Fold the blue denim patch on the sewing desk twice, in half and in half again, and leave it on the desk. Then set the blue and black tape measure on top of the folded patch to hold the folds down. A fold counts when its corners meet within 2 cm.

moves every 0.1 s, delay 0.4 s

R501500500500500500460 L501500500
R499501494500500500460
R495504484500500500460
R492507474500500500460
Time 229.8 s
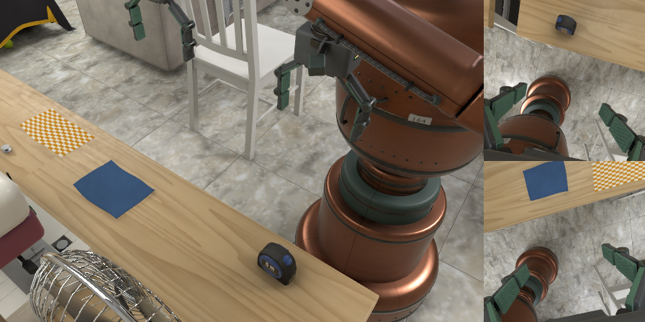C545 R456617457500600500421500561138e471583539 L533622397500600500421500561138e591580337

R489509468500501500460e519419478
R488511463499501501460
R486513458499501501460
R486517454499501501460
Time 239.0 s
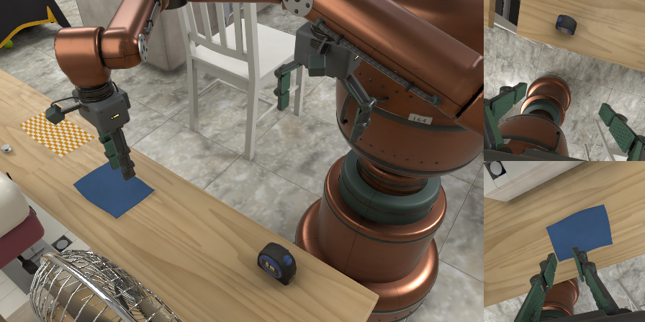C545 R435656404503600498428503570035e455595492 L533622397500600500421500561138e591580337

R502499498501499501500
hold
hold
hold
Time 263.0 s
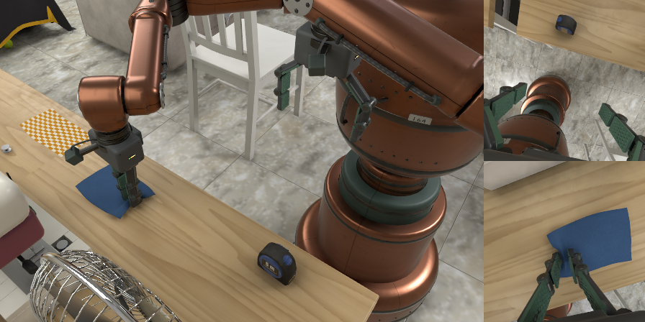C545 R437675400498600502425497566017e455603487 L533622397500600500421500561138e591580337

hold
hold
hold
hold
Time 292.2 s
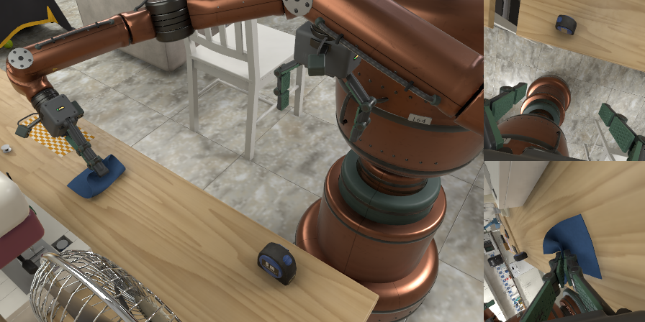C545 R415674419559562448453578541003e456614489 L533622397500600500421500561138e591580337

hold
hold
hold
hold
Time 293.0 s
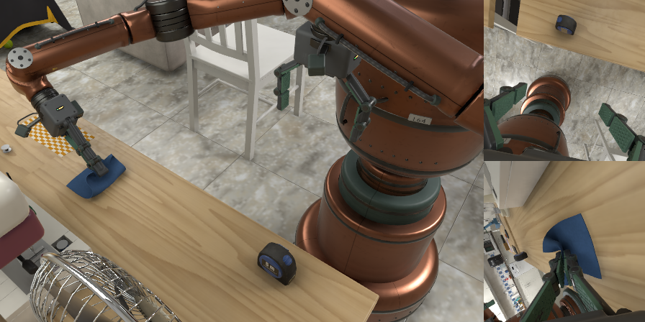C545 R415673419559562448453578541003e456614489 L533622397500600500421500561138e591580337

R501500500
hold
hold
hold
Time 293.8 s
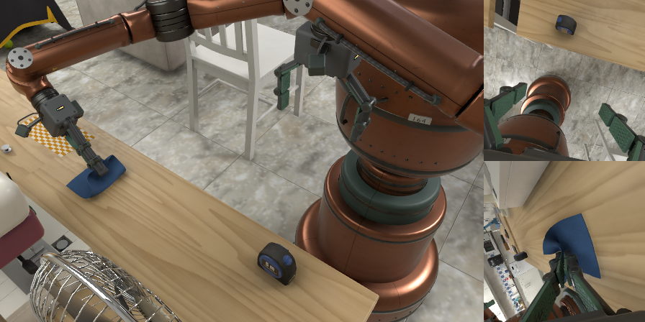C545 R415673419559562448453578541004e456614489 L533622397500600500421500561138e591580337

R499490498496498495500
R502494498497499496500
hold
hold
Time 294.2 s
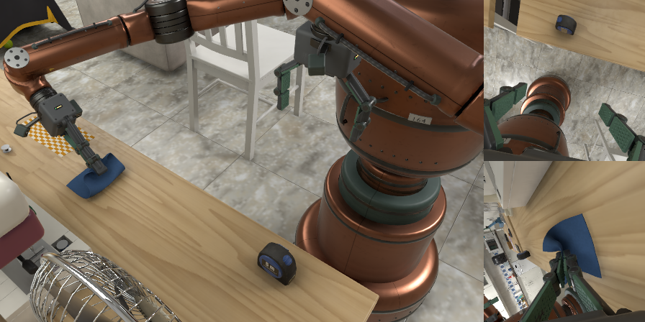C545 R414672419561559447456581539003e456614486 L533622397500600500421500561138e591580337

R501499500
Re501504497
hold
hold
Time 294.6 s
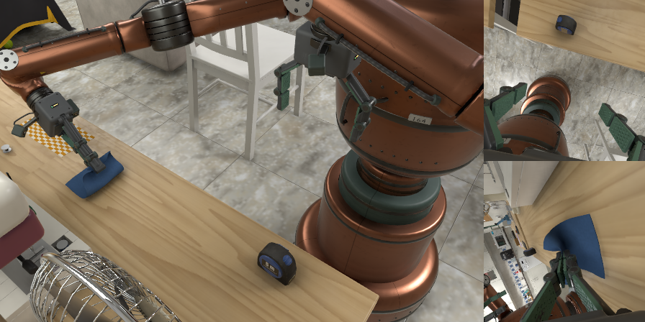C545 R414670419564554445459584535005e457612473 L533622397500600500421500561138e591579337

hold
hold
hold
hold
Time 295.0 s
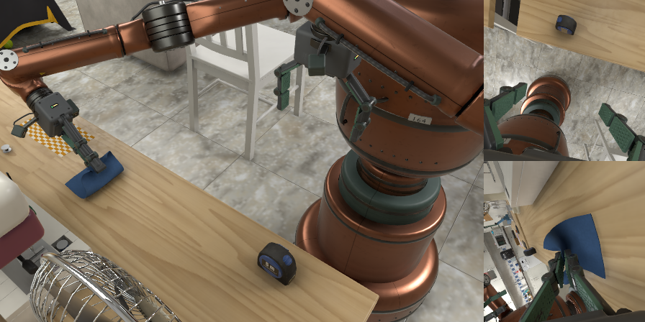C545 R414670418564554446459584535003e458613472 L533622397500600500421500561138e591579337

hold
hold
hold
hold
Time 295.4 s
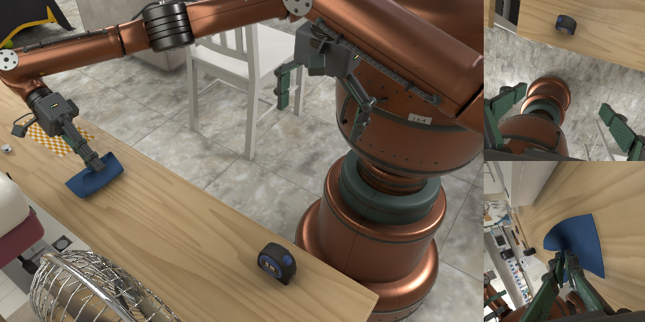C545 R414670418564554446459584535002e458613472 L533622397500600500421500561138e591579337

hold
hold
hold
hold
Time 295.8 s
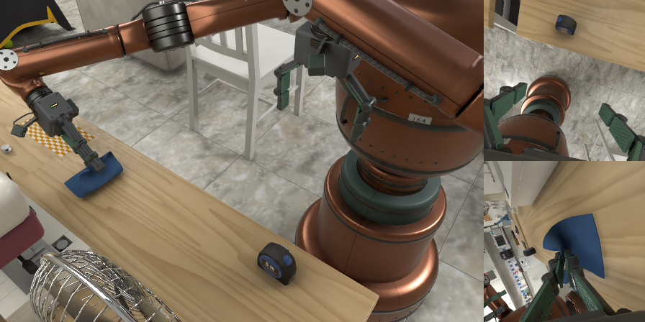C545 R414670419564554446459584535002e458613472 L533622397500600500421500561138e591580337

hold
hold
hold
hold
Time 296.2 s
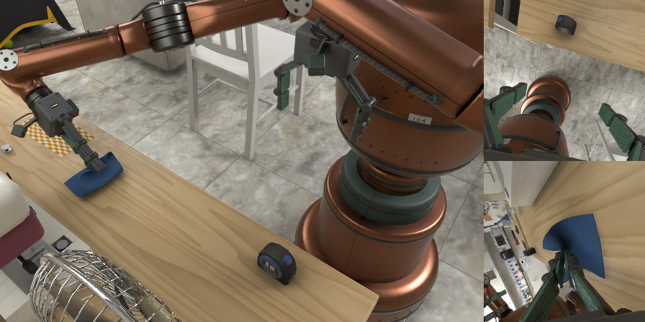C545 R414670418564554446459584535003e458613472 L533622397500600500421500561138e591580337

hold
hold
hold
R501500500
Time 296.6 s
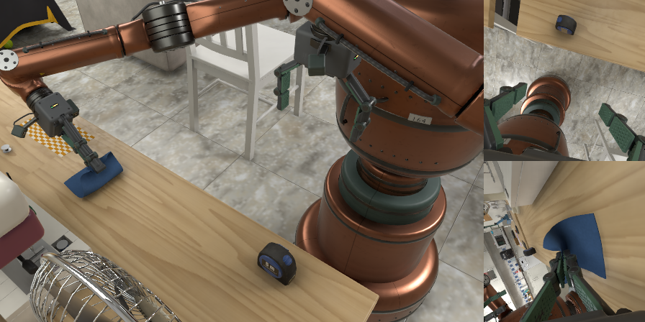C545 R414670418564554446459584535004e458613472 L533622397500600500421500561138e591580337

hold
hold
hold
hold
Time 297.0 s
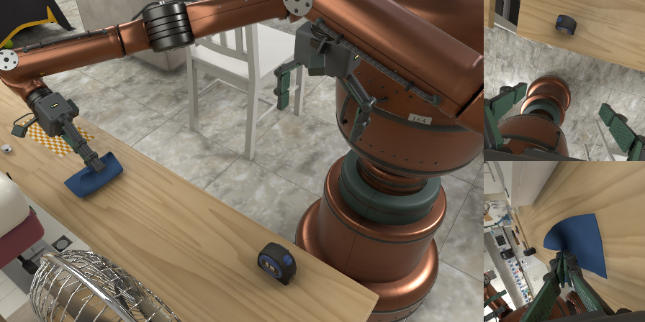C545 R414670418564554446459584535002e458613472 L533622397500600500421500561138e591579337

hold
hold
hold
hold
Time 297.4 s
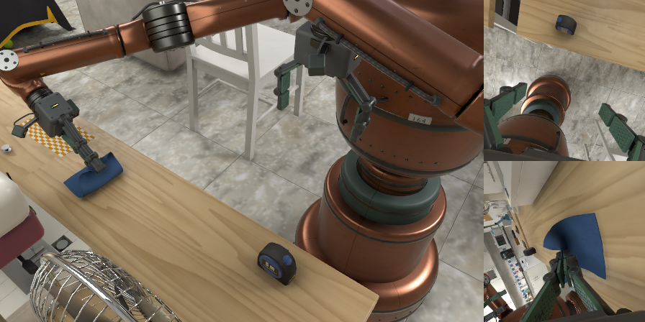C545 R414670418564554446459584535002e458613472 L533622397500600500421500561138e591580337

hold
hold
hold
hold
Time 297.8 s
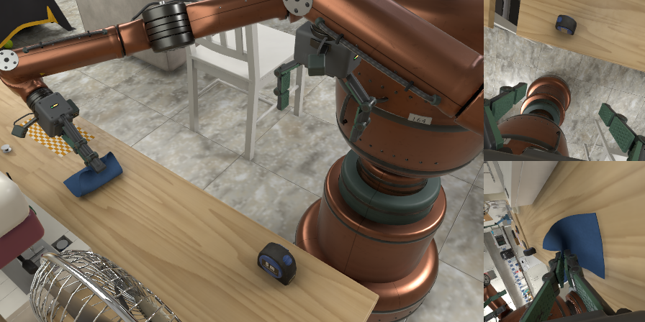C545 R414670418564554446459584535001e458613472 L533622397500600500421500561138e591579337

hold
hold
hold
hold
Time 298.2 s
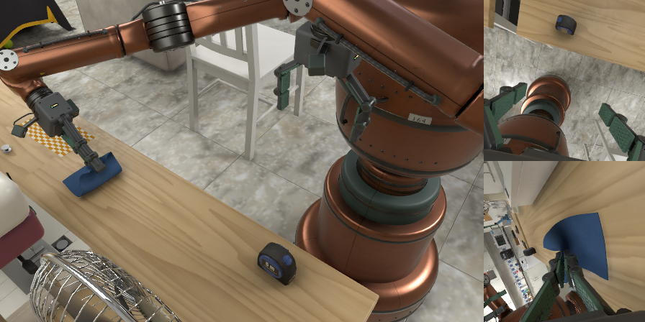C545 R414670418564554446459584535004e458613472 L533622397500600500421500561138e591579337

hold
hold
hold
hold
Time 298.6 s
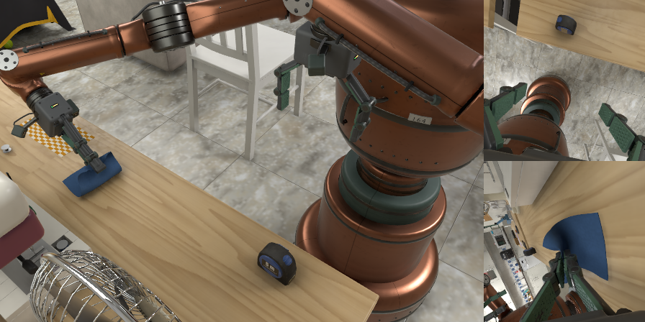C545 R414670418564554446459584535004e458613472 L533622397500600500421500561138e591579337

hold
hold
hold
hold
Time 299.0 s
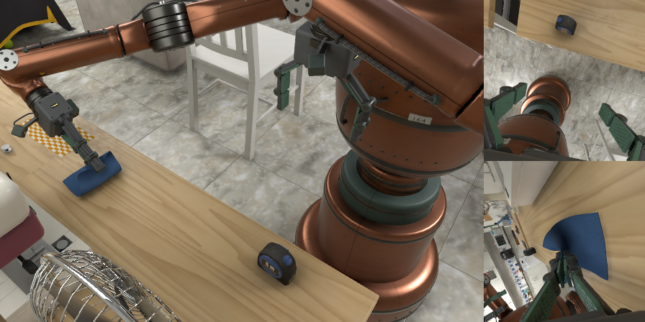C545 R414670418564554446459584535003e458613472 L533622397500600500421500561138e591580337

hold
hold
hold
hold
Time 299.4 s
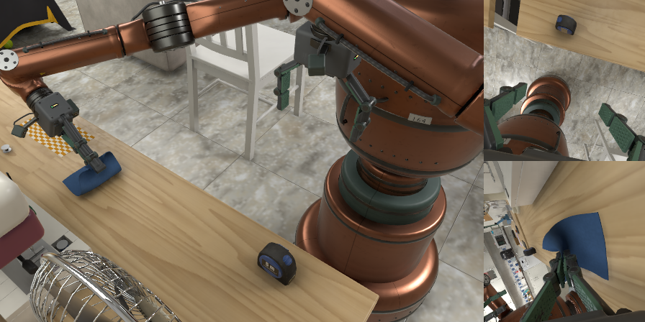C545 R414670418564554446459584535004e458613472 L533622397500600500421500561138e591580337

hold
hold
hold
hold
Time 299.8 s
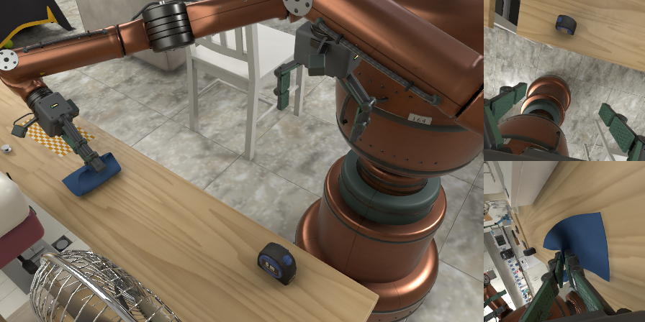C545 R414670418564554446459584535001e458613472 L533622397500600500421500561138e591579337

hold
hold
hold
hold
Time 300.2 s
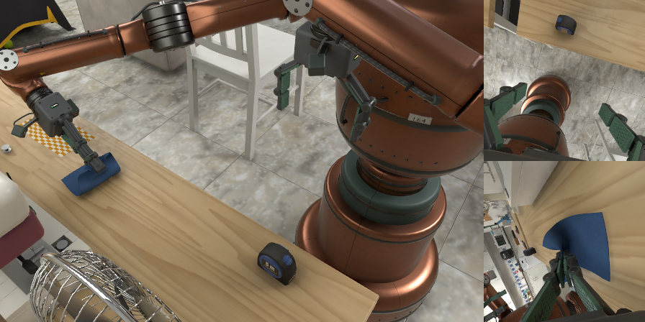C545 R414670418564554446459584535002e458613472 L533622397500600500421500561138e591579337

hold
hold
hold
hold
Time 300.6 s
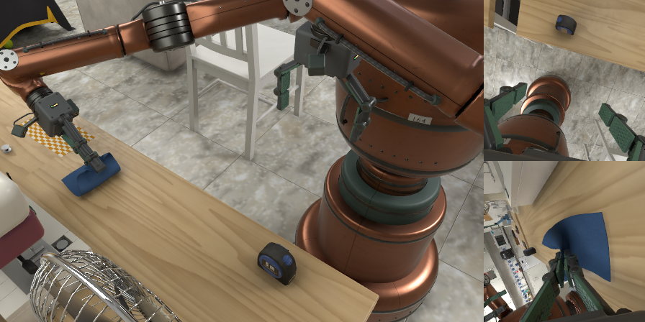C545 R414670418564554446459584535000e458613472 L533622397500600500421500561138e591579337

hold
R498495498501500504500e497503527
R505495496503500505500e495503550
R511494496505500505500
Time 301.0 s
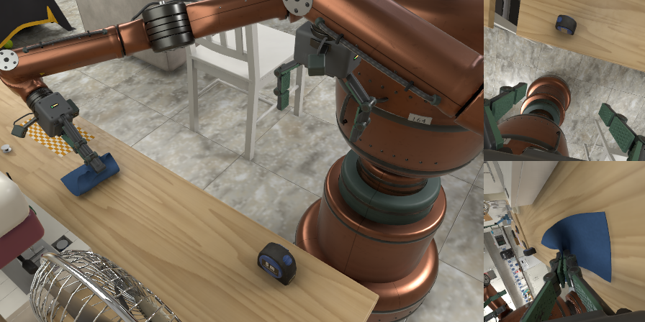C545 R414670418564554446459584535002e458613472 L533622397500600500421500561138e591579337

R519495493506500505500
R521494488506500507500
R526492484507500509500
R531491481508500510500
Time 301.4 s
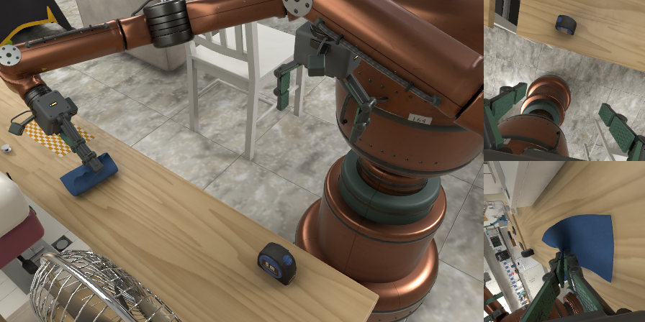C545 R414669417562558447455581537002e457614479 L533622397500600500421500561138e591579337

R534490479508500510500
R537490478508499510500
R539493478509499510500
R541496476508500510500
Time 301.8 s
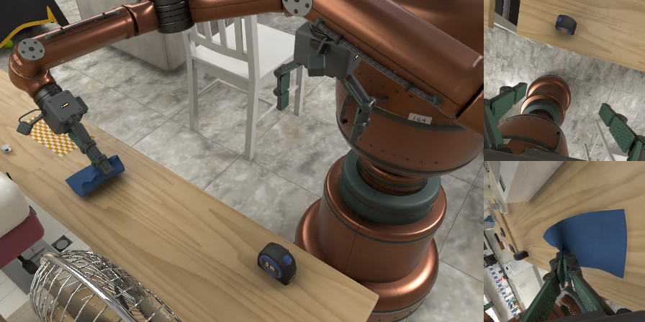C545 R423667412555569454447572545003e457611498 L533622397500600500421500561138e591579337

R541496475508500510500
R502500501500500500500
hold
hold
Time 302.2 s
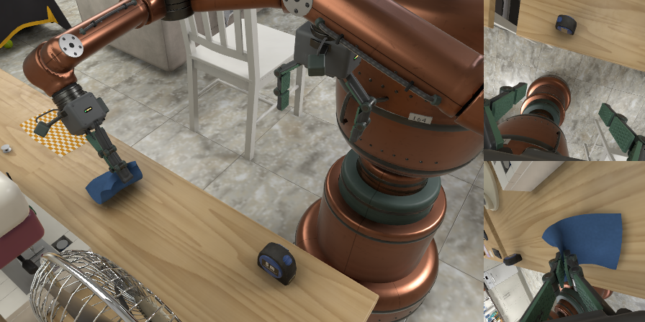C545 R435664405547579461439561550005e457607503 L533622397500600500421500561138e591579337

hold
R500500500
hold
hold
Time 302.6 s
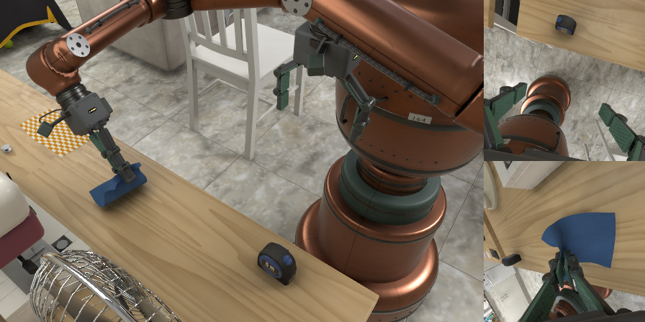C545 R435664405547579461439561550003e457607503 L533622397500600500421500561138e591579337

hold
hold
hold
hold
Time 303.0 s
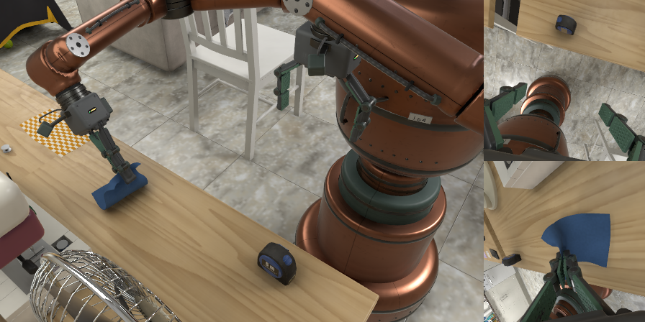C545 R435664405547579461439561550001e457607503 L533622397500600500421500561138e591579337

hold
hold
hold
hold
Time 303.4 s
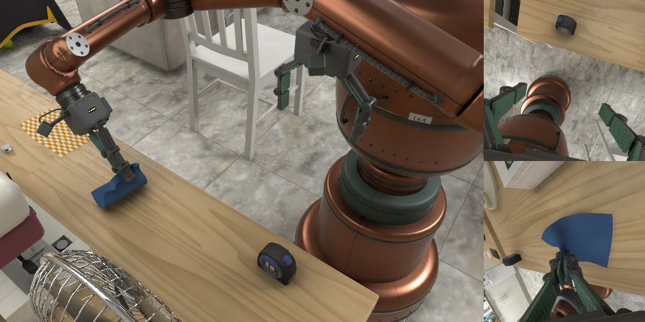C545 R435664405547579461439561550001e457607503 L533622397500600500421500561138e591579337

hold
hold
hold
hold
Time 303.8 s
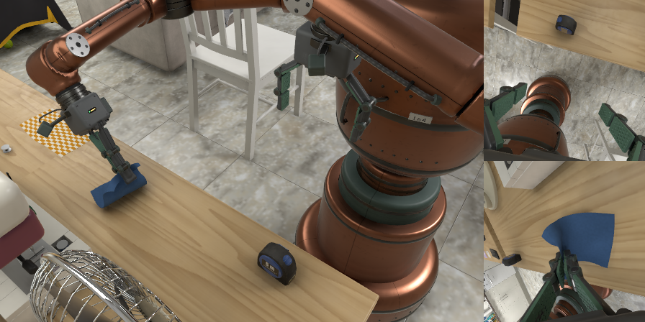C545 R435664405547579461439561550000e457607503 L533622397500600500421500561138e591579337

hold
hold
hold
hold
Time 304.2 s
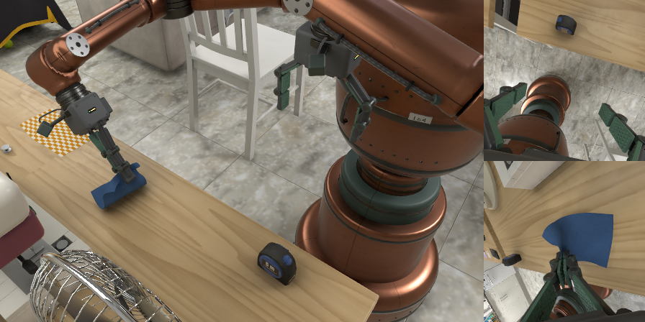C545 R435664405547579461439561550002e457607503 L533622397500600500421500561138e591579337

hold
hold
hold
hold
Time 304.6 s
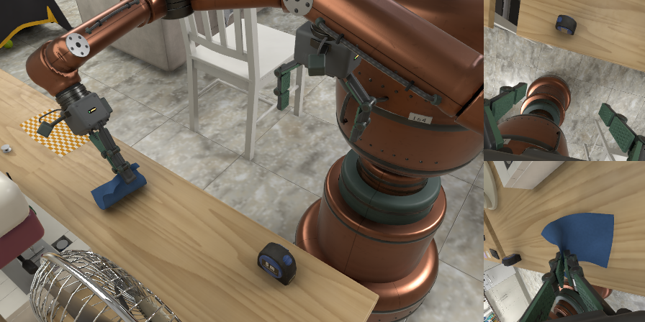C545 R435664405547579461439561550004e457607503 L533622397500600500421500561138e591579337

hold
hold
hold
hold
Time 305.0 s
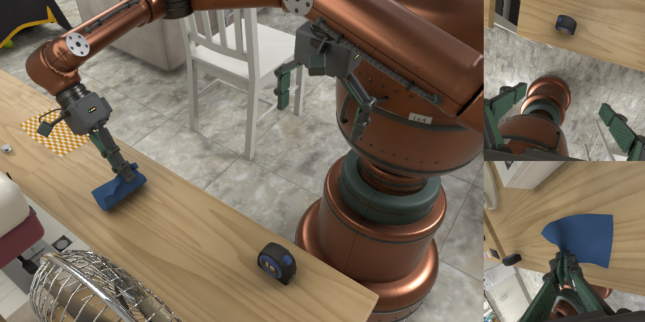C545 R435664405547579461439561550002e457607503 L533622397500600500421500561138e591579337

hold
hold
hold
hold
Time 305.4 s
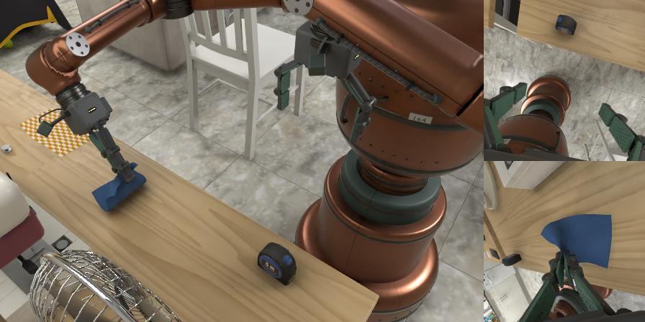C545 R435664405547579461439561550005e457607503 L533622397500600500421500561138e591579337

hold
hold
hold
hold
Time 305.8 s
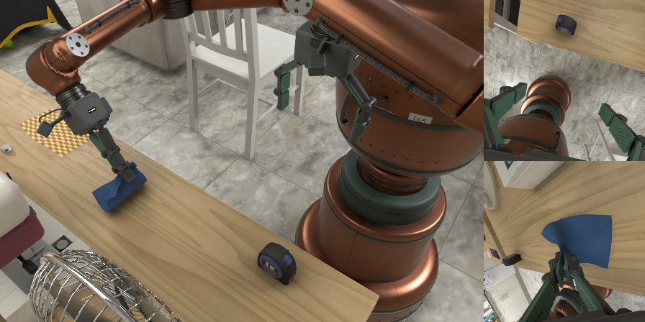C545 R435664405547579461439561550002e457607503 L533622397500600500421500561138e591579337

hold
hold
hold
hold
